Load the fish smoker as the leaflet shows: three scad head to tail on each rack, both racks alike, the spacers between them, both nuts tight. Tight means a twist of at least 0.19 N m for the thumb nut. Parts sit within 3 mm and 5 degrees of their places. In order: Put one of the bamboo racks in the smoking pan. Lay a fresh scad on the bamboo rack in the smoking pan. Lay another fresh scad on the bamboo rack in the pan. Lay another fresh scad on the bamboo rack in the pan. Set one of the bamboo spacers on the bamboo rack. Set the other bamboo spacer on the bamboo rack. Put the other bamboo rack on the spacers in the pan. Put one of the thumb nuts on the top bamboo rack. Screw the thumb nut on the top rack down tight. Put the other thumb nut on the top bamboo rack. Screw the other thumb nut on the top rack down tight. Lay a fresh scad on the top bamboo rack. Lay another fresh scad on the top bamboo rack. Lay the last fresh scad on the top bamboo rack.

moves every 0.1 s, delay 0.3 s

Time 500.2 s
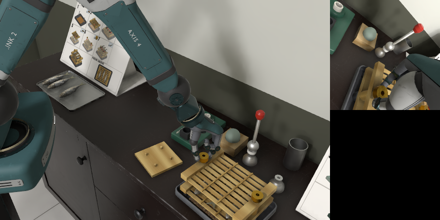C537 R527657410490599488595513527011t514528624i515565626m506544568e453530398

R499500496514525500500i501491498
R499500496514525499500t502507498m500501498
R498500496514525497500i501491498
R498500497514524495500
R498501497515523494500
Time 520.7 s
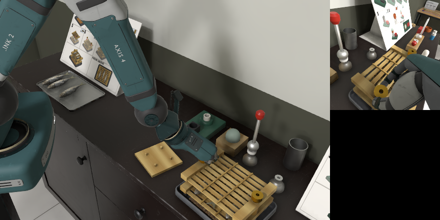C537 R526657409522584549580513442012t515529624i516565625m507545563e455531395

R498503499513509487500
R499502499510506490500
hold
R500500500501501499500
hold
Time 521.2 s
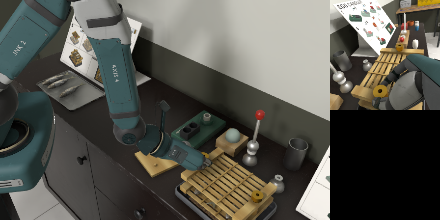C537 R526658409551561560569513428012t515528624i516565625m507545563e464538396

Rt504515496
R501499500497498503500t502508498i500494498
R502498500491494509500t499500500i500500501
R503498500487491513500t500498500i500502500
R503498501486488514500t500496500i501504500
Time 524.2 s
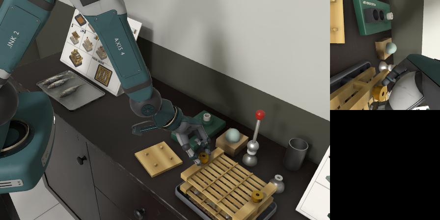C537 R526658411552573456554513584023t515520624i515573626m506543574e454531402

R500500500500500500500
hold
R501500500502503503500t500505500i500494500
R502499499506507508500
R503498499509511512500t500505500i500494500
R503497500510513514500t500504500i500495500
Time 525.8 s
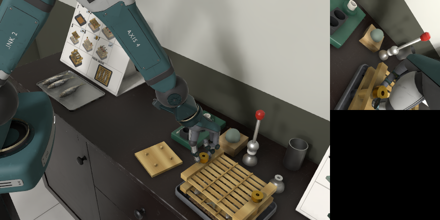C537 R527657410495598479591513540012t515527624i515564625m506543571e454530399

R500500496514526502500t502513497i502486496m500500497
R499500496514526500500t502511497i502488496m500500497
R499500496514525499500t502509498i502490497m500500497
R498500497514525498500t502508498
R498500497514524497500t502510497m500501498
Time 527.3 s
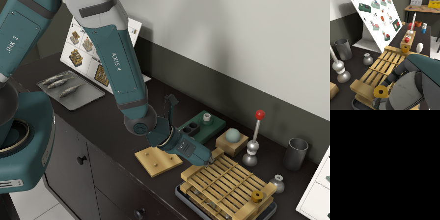C537 R526657409539573557573513433012t514528624i515565626m507545563e458533395

R499502500504503496500
R500500500502501499500t502509498i501491498
Rt502510498
R500500500t502512497i501489497
R501499501497498503500t501506499i501494499
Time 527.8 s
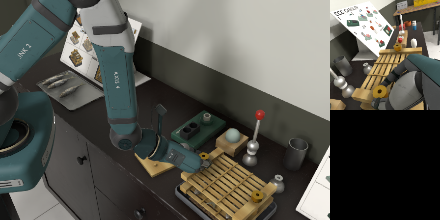C537 R526658409554558561568513428013t515527624i516565625m507545563e465539396

R502498501491494509500t501500500i501500500
R502497501487491513500t500498500i500502500
R503497501485488514500t500496500i500504500
R504497502484486514500t500493500i500508500m500499503
R504497502484484513500t500495500m500499506
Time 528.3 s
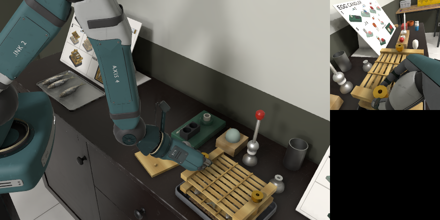C537 R526658409542570557572513432015t515526625i516566626m507545563e460534395

R503497502484482511500i500504500
R503498502484479510500m500500506
R503498502483477509500m500500506
R503498502484476507500
R502498503484475505500
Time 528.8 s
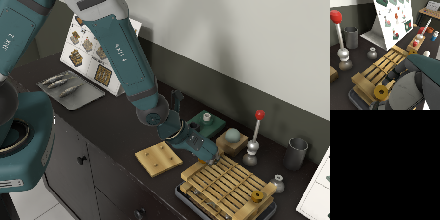C537 R527657409507591540588513454024t515520624i516573626m507544569e454530396

R502499504484473503500
R501500505485473502500
R500500504485473500500
R499499504485472499500
R499499504485472498500m500500501
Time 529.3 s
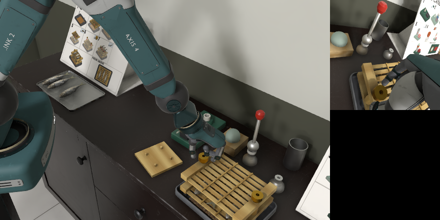C537 R527657410487599508599513497024t515520624i516573626m507544574e454530397

R499500504486473496500
R498501504486473494500
R497501503486474493500
R496501502487476491500
R496501502487477490500
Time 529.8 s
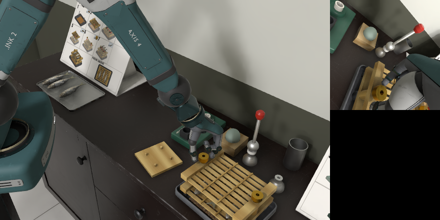C537 R527657410498597475588513545024t515520624i516573626m507544574e453530399

R496501502487478489500
R496502501488480487500
R496502501488483486500
R497502500489485486500
R497502500490487486500
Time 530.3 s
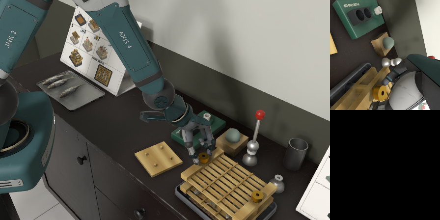C537 R526657410532585458565513575024t515520624i516573626m507544574e452529401

R497502500492491489500
hold
R500500500499499499500
hold
hold
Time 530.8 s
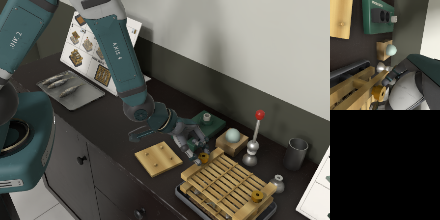C537 R525657410557569455551513585024t515520624i516573626m507544574e455531402

R501499500504505506500t500505500i499493500
R503498499508510511500
R504498499510513513500t500505500i500493500
R503499500510514514500t500505500i500495499
R503499500511516513500t500504500i500497499
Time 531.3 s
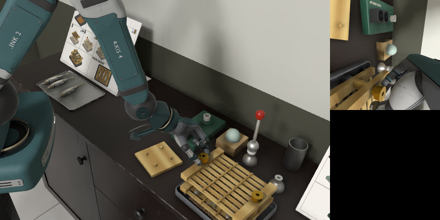C537 R526657410548576456556513582018t515523624i515569626m507544574e453530401

R503498499512518512500t500501500i500496499
R503498498512520511500t501505498i502491498m500500498
R503499498512521510500t502511497i503485496m500500497
R503499497512522509500t502515496i503482495
R503499497513523507500m500500497
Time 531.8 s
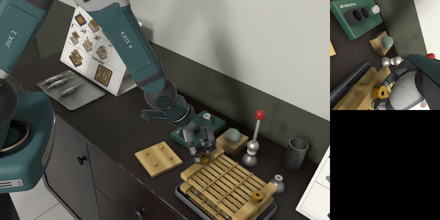C537 R526657410515592464576513563014t515526624i515566626m507544574e452529400

R501499497513524506500m500500497
R501499496513525505500m500500497
R501500496513526504500m500500497
R500500496513526502500
R499500496513526501500t502513496i502485495m500500497
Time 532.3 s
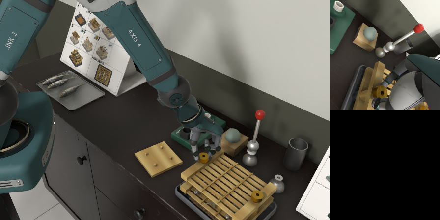C537 R527657410490599488595513527012t515527624i516565625m507544569e454530398

R499500496514526500500m500500497
R498500496514525498500t502512497i501486496m500500497
R498500496514525497500t502513497i501485496m500500497
R497500496515524495500t503514496i502485495m500501498
R497500497515523494500
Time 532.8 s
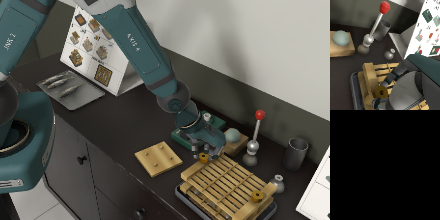C537 R527657410490598519597513482012t515527624i516564625m507544565e454530396

R496501497515521493500t502513497i502486496
R496501498515520491500
R496501498515518490500t502514496i502485495
R496502498515516489500
R496503499515514488500t502512497i502486496
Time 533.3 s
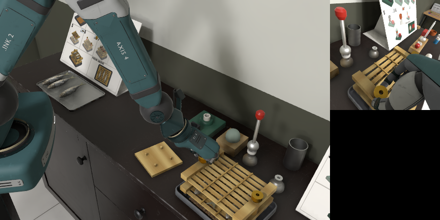C537 R527657409516587546583513446013t515527624i515565625m507545563e454530395

R496502499514512487500t502513497
R496503499513510487500t502514496i502485495
R497503500512508488500
R498502500508505493500
hold
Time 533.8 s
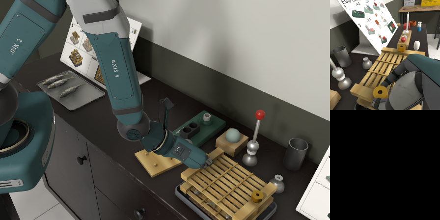C537 R526658409547566559570513430013t515527624i515564625m507545563e461536396

hold
R501499501494496506500t502511497i502489497
R502498501488492511500t501504499i501496499
R502498501486489513500t500499500i500501500
R503498501485487514500t499497500i500503500
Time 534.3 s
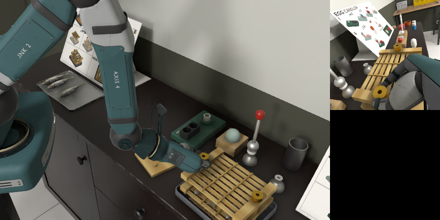C537 R526658409550563560569513429013t515527624i515564625m507545563e463537396

R503497502484485514500t499495500i500505500
R503497502484483512500t499493500i500508500m500499505
R504497502484480511500t500496500m500498507
R504498503483478510500i500504500m500498508
R503498503484477507500i500501500m499500506
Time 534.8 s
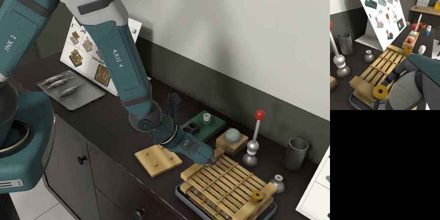C537 R526658409518587547582513445020t515522624i515570625m507544564e454530395

R503498503484475506500m499501504
R502499503484474504500
R501500504485473503500m500500502
R500500504485472501500m500500501
R500499504485472499500
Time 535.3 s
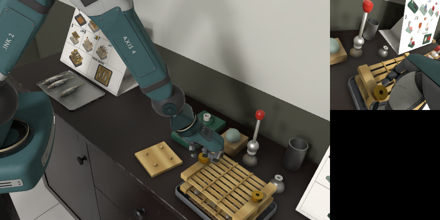C537 R527657409490598518598513483024t515520624i515574625m506543573e454530396

R499500504486473498500
R499500504486473497500
R498501504486473495500
R498501504486474494500
R497500503486475492500
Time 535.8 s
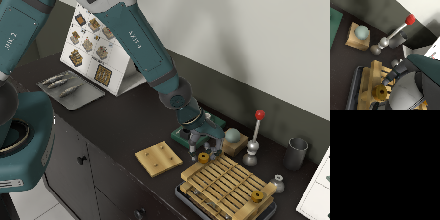C537 R527657410492598484594513532024t515520624i515574625m506543574e454530398

R496500502487476491500
R496501502487478489500
R496501502487479488500
R496502501488481487500
R496502501489484486500
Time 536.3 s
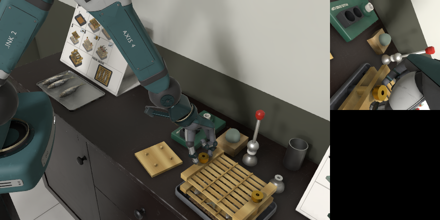C537 R526657410521590461572513568024t515520624i515574625m506543574e452529400

R497502501490486486500
R497502500491488487500
R498502499494493492500
R500501499498498497500
R500500500
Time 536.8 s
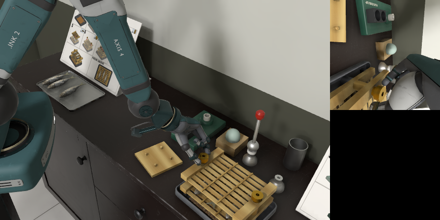C537 R526658411554571455552513584024t515520624i515574625m506543574e455531402

hold
R500500500501501501500t500505500i500495500
R502499499504505506500t500501500i500499500
R503498499507509511500t500506499i500494499m500500499
R503498500509512513500t500503500i500496500m500500501
R503498500510514513500
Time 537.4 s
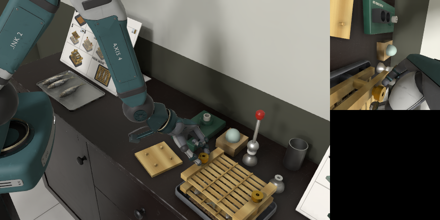C537 R526658410555570455552513584021t515522624i515572625m506543574e454531402

R504498499511516513500t500502501i500497501m500500501
R504498499512518512500t500503500i500496500
R503499498512520511500t500503500
R503499498512521510500i500496499
R503499498513522509500t501508498i501490497m500500498
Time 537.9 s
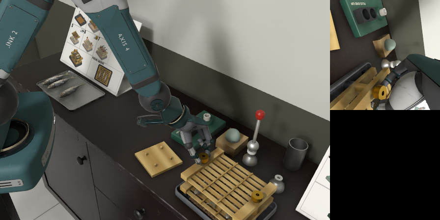C537 R526658410525588460569513571015t515526624i515567626m506543574e452529400

R502499497513523507500t502514496i502485495m500500497
R502499497513524506500t502515496i502485496m500500497
R501499497513525505500t502515496i502485496m500500497
R501499497513526503500m500500497
R500499496513526502500t503514496m500500497
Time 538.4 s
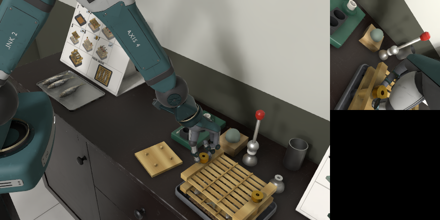C537 R527657410495598479591513540012t514527624i516565625m506543572e454530399

R500500496513526501500m500500497
R500500496514526500500
R499500496514525498500t504514496m500500497
R498500497514524497500
R498500497515524496500m500500497
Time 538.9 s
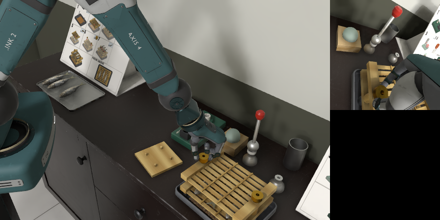C537 R527657410487599510599513495011t513528624i516565625m506543568e454530397

R497501497515523494500
R497501497515521493500
R497501497515520492500t505514496m500501498
R497502497515518490500
R497502498515516489500
